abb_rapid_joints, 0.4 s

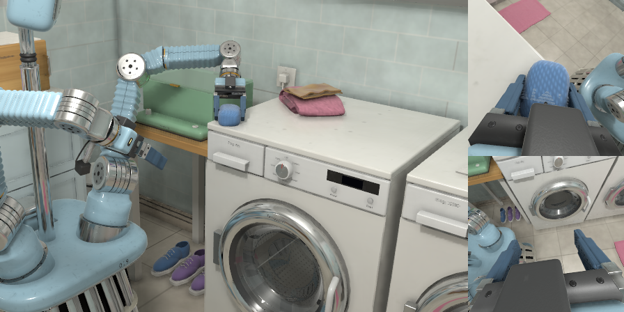R joints -26 12 -14 75 33 87 -78, 470 -60 77, 0 77 -64, 100 0 0, 94. L joints -18 -19 -49 86 15 93 -86, 322 447 22, 44 -57 -69, -79 -62 0, 70. Torso joints 238. Camera 1328 -876 545, -56 75 -37, 80 61 3
T_ROB_R: MoveAbsJ [-25.8,12.5,-14.2,75.0,32.5,86.5,-78.3], vmax, fine, tool0;
T_ROB_R: g_MoveTo 94.0;
T_ROB_L: MoveAbsJ [-17.7,-18.9,-49.4,85.5,14.9,92.7,-86.0], vmax, fine, tool0;
T_ROB_L: g_MoveTo 69.6;
Set_torso [238.0];

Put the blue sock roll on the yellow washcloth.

T_ROB_L: MoveAbsJ [-16.6,-17.8,-48.1,79.7,15.6,94.1,-81.3], vmax, fine, tool0;
T_ROB_L: g_MoveTo 66.7;
